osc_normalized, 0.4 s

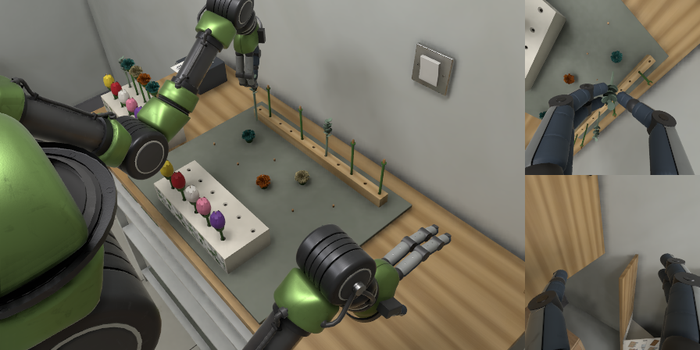R 521 -258 234, 88 -6 -47, 47 5 88, 126, tips 0 -75 146, 12 74 147, -12 74 147. L 669 362 231, 1 0 -100, 82 58 1, 14, tips 0 14 145, 12 -15 146, -12 -18 146. Base. Camera 103 -487 909, 39 59 -70, 78 -62 -8

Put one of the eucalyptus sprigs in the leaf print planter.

[0.000, 0.000, 0.000, 0.000, 0.000, 0.000, -1.00, 0.000, 0.000, 0.000, 0.000, 0.000, 0.000, 0.000, 0.000, 0.000, -0.593, -0.025, -0.014, 0.000, 0.000, 0.000, 1.00, 0.000, 0.000, 0.000, 0.000, 0.000, 0.000, 0.000, 0.000, 0.000, 0.000, 0.000, 0.000]
